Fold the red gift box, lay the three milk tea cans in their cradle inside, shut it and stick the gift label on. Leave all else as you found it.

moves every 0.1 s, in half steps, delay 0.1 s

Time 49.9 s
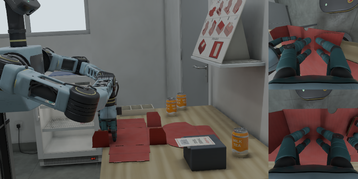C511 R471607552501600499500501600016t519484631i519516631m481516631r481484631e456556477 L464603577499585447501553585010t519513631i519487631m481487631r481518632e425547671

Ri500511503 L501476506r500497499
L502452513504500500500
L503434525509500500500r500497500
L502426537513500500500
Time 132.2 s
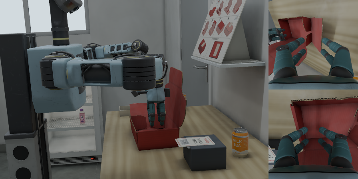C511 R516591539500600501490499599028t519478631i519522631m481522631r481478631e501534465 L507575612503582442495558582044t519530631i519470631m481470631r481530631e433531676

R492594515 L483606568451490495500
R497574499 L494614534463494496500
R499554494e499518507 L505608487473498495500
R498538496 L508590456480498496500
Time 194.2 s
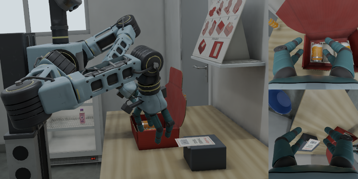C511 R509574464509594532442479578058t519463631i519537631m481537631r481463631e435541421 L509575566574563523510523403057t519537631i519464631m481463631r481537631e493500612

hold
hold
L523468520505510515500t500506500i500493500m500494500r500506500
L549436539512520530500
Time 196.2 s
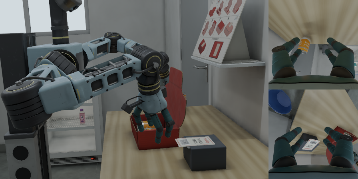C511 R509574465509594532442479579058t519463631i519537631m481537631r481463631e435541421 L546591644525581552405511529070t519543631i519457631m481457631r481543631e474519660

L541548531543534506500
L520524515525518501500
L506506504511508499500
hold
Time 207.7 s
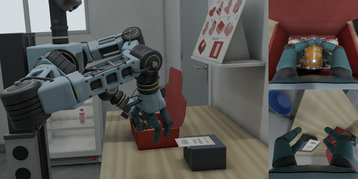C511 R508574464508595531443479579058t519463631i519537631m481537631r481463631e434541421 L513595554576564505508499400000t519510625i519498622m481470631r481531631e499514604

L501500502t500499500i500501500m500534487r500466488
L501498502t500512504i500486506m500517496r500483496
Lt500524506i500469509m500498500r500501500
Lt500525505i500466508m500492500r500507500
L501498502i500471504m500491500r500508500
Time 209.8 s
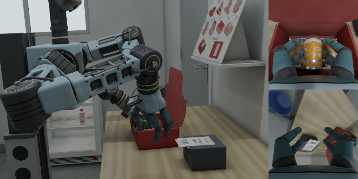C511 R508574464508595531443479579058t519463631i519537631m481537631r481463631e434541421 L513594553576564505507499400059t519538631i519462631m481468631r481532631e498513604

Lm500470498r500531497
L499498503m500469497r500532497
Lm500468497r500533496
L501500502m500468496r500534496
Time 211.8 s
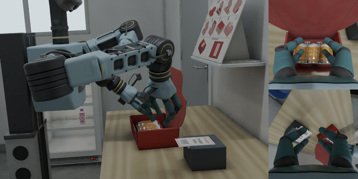C511 R519567482506594533416486553011t519484628i519511627m481512627r481489627e452523423 L510577554576565505508498400054t519535631i519465631m481465631r481535631e495504611

R560462598501444479500i500514504m500514504 L475416541469448524500
R559462600501444479500t500488503 L476424558458430529500e481492586
R557460601501444479500 L483428566453424531500e475500601
R555460602501444479500t500499500 L493434574447422532500e465510616
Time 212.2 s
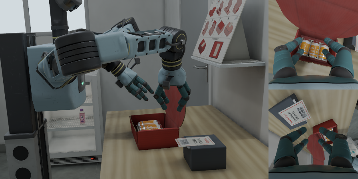C511 R529560498504594535403496523033t519475631i519524631m481524631r481476631e468513431 L506564561563577513541482411055t519535631i519464631m481465631r481535631e492502624

R553460599503446479500 L507442581442424532500
R546466587502452481500 L529454588438426534500
R537472569502462486500 L547464595437428535500
R523482544502476490500e532486534 L568476601436432537500
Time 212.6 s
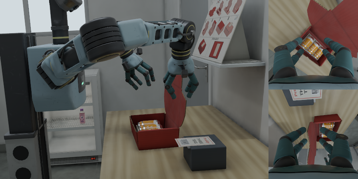C511 R537555513503593536400505495034t519474631i519525631m481525631r481475631e479508441 L509556575542591506578468446055t519535631i519464631m481465631r481535631e483507647

R510490522502488495500e515490517 L582484603434436538500
L589490599433440541500
L587496589436442542500
L576504566446450539500
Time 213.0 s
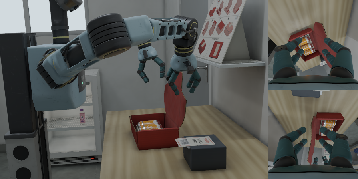C511 R538553516503593537401508489034t519474631i519525631m481525631r481475631e481506443 L523554591521596481597477489055t519535631i519464631m481465631r481535631e470518663

L559508541456460534500
L535506519473476522500
L516502506
hold
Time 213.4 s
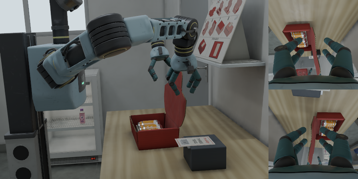C511 R539554516503593537401508489034t519474631i519525631m481525631r481475631e481506443 L530555596510593465599492509055t519535631i519464631m481465631r481535631e469522664

hold
L497500499
hold
R498500501
hold
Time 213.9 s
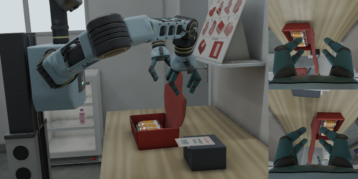C511 R538554516503593537401508489034t519474631i519525631m481525631r481475631e481506443 L530555596511593465599492510055t519535631i519464631m481465631r481535631e469522664

R497500499
hold
R499500498
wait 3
R494524512499498503500 L498524492499498503500t500495500i500507500m500505500r500495500
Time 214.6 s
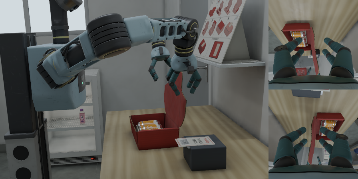C511 R539554515503593537401508489034t519474631i519525631m481525631r481475631e481507443 L530555596511593465599492510055t519535631i519464631m481465631r481535631e469522664

R494550525499498507500 L499546485499498507500i500510500
R497566530499498516500 L503566479499498516500t500495500i500505500m500505500r500495500
R503566530498500523500 L505566478498498523500t500495500i500505500m500505500r500495500
R501552521498504523500e535512536 L505554482498494523500t500495500m500505500r500495500
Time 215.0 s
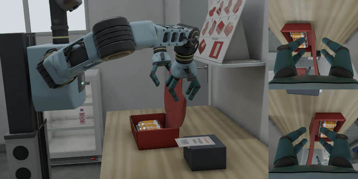C511 R538563520496593536401500488034t519474631i519525631m481525631r481474631e486509446 L531564593504593464599500511042t519529631i519471631m481470631r481530631e473524662

R498538514499510521500 L500538487499488521500t500496499i500508498m500507498r500493498e523506483
R494520507499510512500 L498520492t500486496i500523493m500522493r500478493
Lt500499500i500501500m500501500r500499500
Lt500503501i500494501
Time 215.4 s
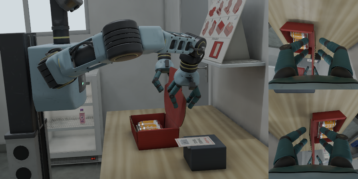C511 R538568522489593536401491493034t519474631i519525631m481525631r481474631e489510450 L531569591497593463598509516018t519519629i519485628m481484628r481516628e475525660

Li500489503
hold
hold
Rt500512500i500488500m500488500r500512500 L497498499t500489500i500511500m500512500r500489500
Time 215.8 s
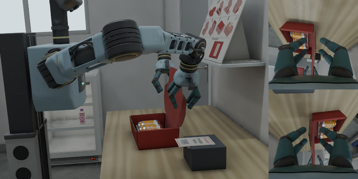C511 R538568522489593536401491493034t519474631i519525631m481525631r481474631e489510450 L531569591497593463598509516034t519525631i519475631m481475631r481525631e475525660

R497500499500504500500 L496496497500496500500i500512500m500512500
R495500498498522501500t500503499i500494499m500495499r500506499 L494496496503478501500t500496500i500503500m500503500r500497500
R491500500496544500500t500514494i500479491m500479491r500522491 L489496496504456500500t500491497i500515495m500514495r500486495
R483498501493568499500t500524488i500465479m500465480r500535479 L482496495507432501500t500497500i500503500m500503500r500496500
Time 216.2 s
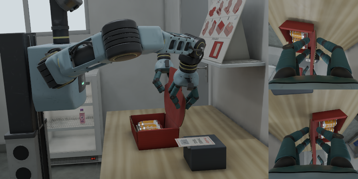C511 R538568522492593536401490504010t519485630i519512630m481513629r481488630e488509448 L531569590501593464596509526014t519515630i519485631m481485630r481515630e474525661

R475496503490584498500t500530482i500459469m500459469r500541469e471466485 L476494491509414500500t500490496i500517493m500516493r500484494
R471494505490594498500t500524485i500470476m500465473r500532475e470454492 L472494489510406502500t500482491i500527484m500527484r500474485
R469494508491596500500t500521488i500474482m500469478r500528480e474446506 L471494485510404502500t500479489i500528481m500529481r500473482
R470496512491598500500t500518490i500477485m500472482r500525483e482446518 L474494482507404501500t500484492i500517489m500525485r500482488
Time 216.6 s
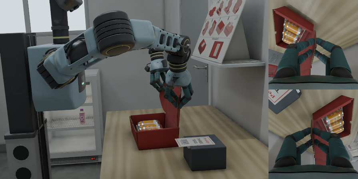C511 R535568523510595530415493552000t519491628i519503626m481507628r481495627e483503446 L527569589516595474571507570000t518511629i519498626m481491629r481505627e471522663

R471498514491598500500t500517492i500480487m500474484r500522486e495458527 L476494478509404500500t500487494i500513492m500521488r500485491
R474496519489598501500t500515492i500481488m500476485r500520487e505458539 L479494475510402502500t500489495i500511494m500519490r500488493
R476496520491594500500t500514493i500483490m500477487r500519489e511456552 L484494475510406502500t500490495i500509495m500517491r500490494
R484498517493574499500t500513494i500485492m500479488r500516491e511462550 L491494480507426501500t500491496i500508495m500516492r500491495
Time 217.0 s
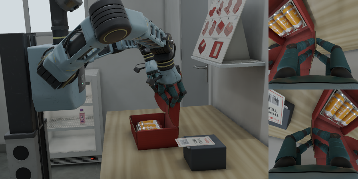C511 R531567525523596515455497589000t518491628i519504627m481508628r481495627e482495452 L524568585525596491524502597000t518511629i519497627m481491629r481505627e476518658

R490498511496550500500t500512495i500487493m500481489r500515492e508472540 L494496487504448500500i500507496m500516492r500492496
R493500508496534500500t500511496i500488494m500482491r500513493 L496496491503466501500
R494498507498526501500t500510496i500490495m500483492r500512494 L497496493503474501500m500517491
R494500505498524501500t500508496i500492496m500485492r500509495 L497496495502476499500
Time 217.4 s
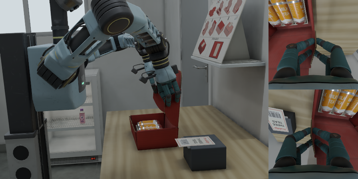C511 R530567527527596506478500598000t518491629i519504627m481509629r481495628e483491458 L524568583526597500500500600000t518511629i519497627m481490629r481505627e480515654

R494500505498522501500t500506497i500494497m500488494r500506497 L493498486503480501500r500493496e510464475
R494500505498522501500t501505498i500497498m500490495r500504498 L490502478502484504500e490388451
R494498507497526499500t501504498i500499499m500492496r500502499 L490500485504478503500e454304409
R495498509497534499500t500505498i500497499m500491496r500504498 L497496495503464501500i500509495m500514493r500489494e423270357
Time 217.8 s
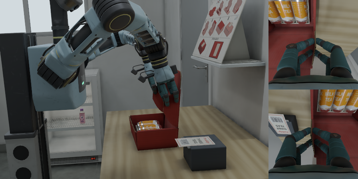C511 R530568528527596502489501599000t519490629i519505627m481508628r481494628e484489460 L523569580525597503491499600000t518510629i519496627m481493628r481507628e481509651

R496498511496538500500t500506498i500494498m500490496r500508497 L508494503504454498500i500510494r500485493e415306335
R499498507497528499500t500507497i500492497m500488495r500510496 L512492507503462496500t501490495i500512493m500513493r500484492e436382371
R498498505498516501500i500493497m500488494r500508496 L511492508m500516491e466448428
Rt500506498i500496498m500490495r500505498 Lm500519490r500488494
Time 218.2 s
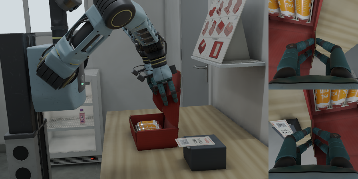C511 R530567529527596495508503600000t519490629i519505628m481509629r481495628e485487467 L524568580524596511470497595000t519510629i519497627m481490629r481505627e468475625

Rt500504498i500498499m500491496r500502499 L500496504500496500500
Rt500503499i500499500m500492497r500501500 L496496502
Ri500501500m500492497r500499500
Rm500492496
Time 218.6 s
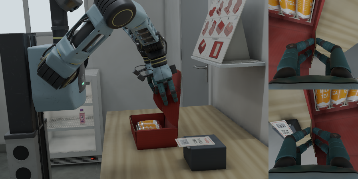C511 R530567529527596495508503600000t518489629i519505628m481510629r481494628e485487467 L524568580524596511469497595000t519510629i519497627m481490629r481505627e468475624

R497500493502482499500t500502499i500499500m500496498 L498496505497518499500t500495498i500506497m500510495r500495497
R499500483504450500500t500500499i500499500m500499500r500501500 L497496512494552501500t500501500i500501500m500499500r500499500e505534580
R501498475509418500500t500498500i500501500m500502500r500498500 L497496521491582500500t500502500i500498500m500498500r500502500e512574636
R504496471510400502500t500496500i500504500m500504500r500496500 L499492527488600499500t500504500i500496500m500496500r500504500e511614663
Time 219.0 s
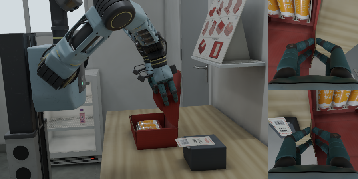C511 R530567527527596503486500599002t518488629i519506628m481511630r481493628e484490460 L524568582525597503492500600001t519513629i519495627m481489629r481507628e468479635

R508482470512396501500t500489501i500514502m500511501r500486502 L502480532489604496500t500511501i500485502m500489501r500513501e500632655
R508462465510400502500t500486501i500516502m500512501r500485502 L502462537489600496500t500514501i500483503m500488501r500517501e484620625
R503440461508408494500t500488501i500514502r500487502 L494442538493592490500t500511501i500485503m500490502r500516502e466588591
R492424460507420481500t500496501r500492501 L482424537498578481500t500504501i500491502r500508502
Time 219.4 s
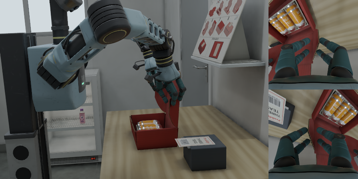C511 R531562523519596523434495575030t518474630i519520630m481523630r481479630e480499446 L524563587523596482548505588029t519526630i519480630m481478630r481522630e466498657

R484410476497430475500i500505501m500503501 L480428536491550486500t500499501i500495501m500497501
R485396510479436475500t500502500e488466512 L488448539480514509500i500497501
R491390546463436478500r500498500e518434567 L500470547467482538500t500499500
R500394575455434484500e536422605 L511486557459462557500m500499500
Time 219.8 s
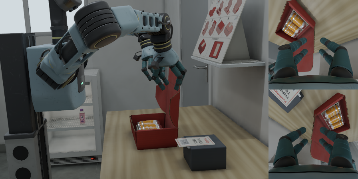C511 R529546522522595524410510543034t518474631i519525631m481525631r481475631e476496445 L522553593518593469561514578034t519525631i519475631m481476631r481525631e459505665

R510408595454432491500e549432632 L514492562455452568500
R518424609456432501500e557450652 L513494560457448573500
R523452618464440508500e560472660 L513496556461448576500
R526484620476454509500e556494655 L517502550464450577500
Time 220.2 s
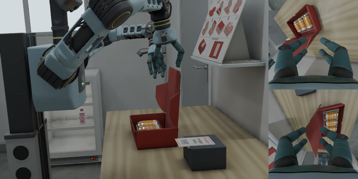C511 R531533536519598508402518507034t518475631i519525631m481526631r481474631e482488461 L524552602496587450530549582034t519525631i519475631m481475631r481525631e459509666

R524518602486470507500e542510622 L525516543464452579500
R519546564 L533532533464452579500e550542485
R513560527 L544556519465454581500
R509564505 L555584500465454581500
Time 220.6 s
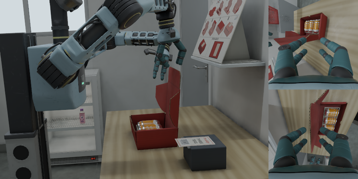C511 R535536552513599502402513488034t518475631i519525631m481526631r481474631e490488483 L528554609477567429480568571034t519525631i519475631m481475631r481525631e464513665

R505552497 L559596479466456583500
R504532498 L555592458466460583500
L541564441468466577500
L521528428473472568500
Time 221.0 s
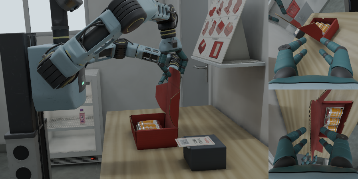C511 R536545552514599502402514488034t518475631i519525631m481526631r481474631e492491483 L539569604470534411430555544034t519525631i519475631m481475631r481525631e481528655

R496498497 L506502433479480550500
L498492454490488529500
hold
hold
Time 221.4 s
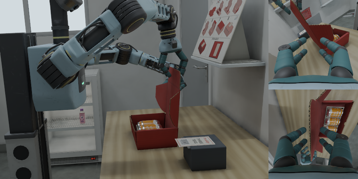C511 R536544552514599502402514489034t518475631i519525631m481526631r481474631e492491483 L540569596472519406415541533034t519525631i519475631m481475631r481525631e483531653

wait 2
L496498497
hold
R496498495 L496498495
R497498495 L496498495
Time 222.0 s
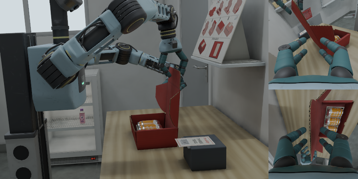C511 R536544552514599502402514489034t518475631i519525631m481526631r481474631e492491483 L540569596473519406415541533034t519525631i519475631m481475631r481525631e483531653

L496498495
hold
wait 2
Rt500504500i500495500m500494500r500504500
hold
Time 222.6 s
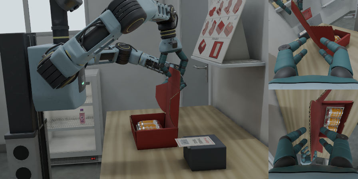C511 R536544552514599502402514489033t518476631i519524631m481525631r481475631e492491482 L540569595473519406415541533034t519525631i519475631m481475631r481525631e483531654

Rt500504500i500495500m500494500r500504500
Rt500504500i500495500m500494499r500504500
Rt500504500i500495500m500494500r500504500
Rt500504500i500495500m500495500r500504500
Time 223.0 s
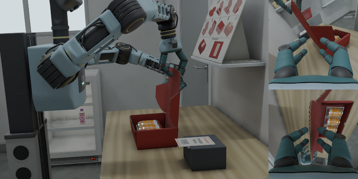C511 R536544552514599502402514489021t518481631i519518631m481517631r481480631e492491482 L540569595473519406415541533034t519525631i519475631m481475631r481525631e483531654

Rt500504500i500495500m500495500r500504500
Rt500504500i500495500m500495500r500504500
Rt500504500i500495500m500495500r500504500
Rt500504500i500495500m500495500r500504500
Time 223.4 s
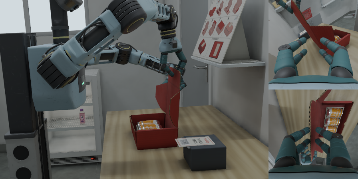C511 R536544552514599502402514489010t518486631i519512631m481511631r481485631e492491482 L540569595473519406415541533034t519525631i519475631m481475631r481525631e483531654

Rt500504500i500495500m500495500r500504500
Rt500504500i500495500m500495500r500504500
Rt500504500i500495500m500496500r500504500
Rt500501500r500504500
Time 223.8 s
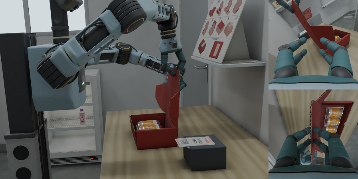C511 R536544552514599502402514489001t518490631i519507632m481506632r481489631e492491482 L540569595473519406415541533034t519525631i519475631m481475631r481525631e483531654

Ri500498499m500498499r500501500
Rt500506498i500491496m500491496r500507497
Rt500511495i500485492m500484492r500514493
Rt500513493i500481489m500481489r500518490
Rt500512494i500482490r500518491
Rm500482490
R496498497501500497500
R489498496501500488500
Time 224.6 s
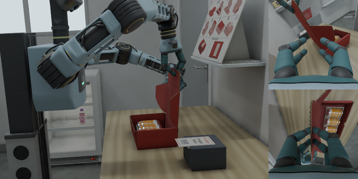C511 R536544552514599502402514488000t518491630i519505631m481504631r481490630e492491482 L540569595473519406415541533034t519525631i519475631m481475631r481525631e483531654

R480498494502500477500
R467502491503500459500e465464464
R455508490506500442500e450452460
R449516491507500430500e441446468
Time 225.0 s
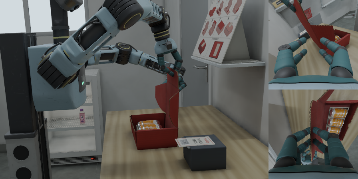C511 R533545551534594504407534489000t518491630i519505630m481504630r481490630e487486477 L540569595473519406415541533034t519525631i519475631m481475631r481525631e483531654

R447526490507500426500e441446488
R451538490508500423500i500484491m500484491 L498498496500500500500
R458550491508498423500
R467562491508498423500
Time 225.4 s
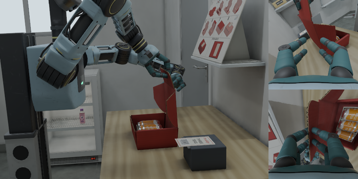C511 R525548550572569507431572491000t518488631i519502628m481501628r481488631e478477477 L539569595473519406415541533034t519525631i519475631m481475631r481525631e483531653

R476570491506498424500
R487568491508500428500
R491560495508498434500i500485492m500485492
R493548499507498446500
